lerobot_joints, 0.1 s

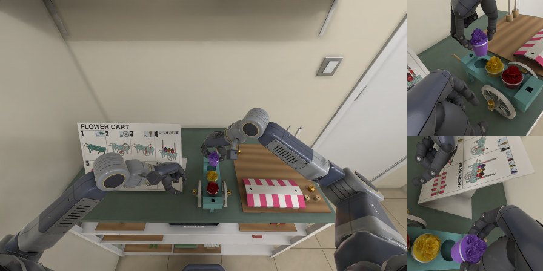R joints 34 70 -69 99 72 -76 -8, 490 -41 163, 8 -5 -100, 44 90 0, 38, tips 15 19 124, 24 72 125, 6 71 125, -10 43 56, -22 42 51. L joints 65 55 -82 127 65 -73 35, 374 82 137, -18 -36 -91, -90 43 0, 14, tips 15 -26 124, 15 -68 126, 7 -44 74, -10 -40 66, -22 -40 59. Torso joints 537. Base. Head 0 41. Camera 118 1 606, 75 0 -66, 0 -100 0
{"right_j1.pos": 34.1, "right_j2.pos": 70.4, "right_j3.pos": -68.8, "right_j4.pos": 98.9, "right_j5.pos": 71.5, "right_j6.pos": -75.6, "right_j7.pos": -8.1, "right_grip.pos": 39, "right_thumb_x.pos": 15.3, "right_thumb_y.pos": 19.1, "right_thumb_z.pos": 124.3, "right_index_x.pos": 23.6, "right_index_y.pos": 72.0, "right_index_z.pos": 125.1, "right_middle_x.pos": 6.4, "right_middle_y.pos": 71.4, "right_middle_z.pos": 125.2, "right_ring_x.pos": -10.1, "right_ring_y.pos": 43.3, "right_ring_z.pos": 55.7, "right_little_x.pos": -21.7, "right_little_y.pos": 42.0, "right_little_z.pos": 51.0, "left_j1.pos": 65.5, "left_j2.pos": 55.0, "left_j3.pos": -81.9, "left_j4.pos": 126.5, "left_j5.pos": 65.1, "left_j6.pos": -72.6, "left_j7.pos": 34.9, "left_grip.pos": 15, "left_thumb_x.pos": 15.3, "left_thumb_y.pos": -26.4, "left_thumb_z.pos": 124.2, "left_index_x.pos": 15.5, "left_index_y.pos": -67.8, "left_index_z.pos": 125.7, "left_middle_x.pos": 6.5, "left_middle_y.pos": -43.6, "left_middle_z.pos": 73.9, "left_ring_x.pos": -9.8, "left_ring_y.pos": -40.0, "left_ring_z.pos": 65.8, "left_little_x.pos": -21.7, "left_little_y.pos": -39.6, "left_little_z.pos": 59.3, "t1.pos": 537.5, "forward.pos": 0.0, "left.pos": 0.0, "turn_left.pos": 0.0, "pan.pos": 0.0, "tilt.pos": 41.3}

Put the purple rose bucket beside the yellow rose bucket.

{"right_j1.pos": 33.6, "right_j2.pos": 68.9, "right_j3.pos": -69.7, "right_j4.pos": 98.6, "right_j5.pos": 70.7, "right_j6.pos": -74.3, "right_j7.pos": -9.0, "right_grip.pos": 24, "right_thumb_x.pos": 16.3, "right_thumb_y.pos": 31.0, "right_thumb_z.pos": 122.3, "right_index_x.pos": 23.6, "right_index_y.pos": 66.1, "right_index_z.pos": 124.0, "right_middle_x.pos": 6.3, "right_middle_y.pos": 66.6, "right_middle_z.pos": 124.0, "right_ring_x.pos": -10.2, "right_ring_y.pos": 43.6, "right_ring_z.pos": 55.5, "right_little_x.pos": -21.0, "right_little_y.pos": 41.2, "right_little_z.pos": 51.8, "left_j1.pos": 65.5, "left_j2.pos": 54.9, "left_j3.pos": -81.9, "left_j4.pos": 126.5, "left_j5.pos": 65.1, "left_j6.pos": -72.6, "left_j7.pos": 34.9, "left_grip.pos": 15, "left_thumb_x.pos": 15.4, "left_thumb_y.pos": -26.3, "left_thumb_z.pos": 124.3, "left_index_x.pos": 15.3, "left_index_y.pos": -67.6, "left_index_z.pos": 125.6, "left_middle_x.pos": 5.7, "left_middle_y.pos": -43.7, "left_middle_z.pos": 74.1, "left_ring_x.pos": -9.9, "left_ring_y.pos": -40.0, "left_ring_z.pos": 65.8, "left_little_x.pos": -21.7, "left_little_y.pos": -39.6, "left_little_z.pos": 59.4, "t1.pos": 537.5, "forward.pos": 0.0, "left.pos": 0.1, "turn_left.pos": 0.0, "pan.pos": 0.0, "tilt.pos": 41.3}
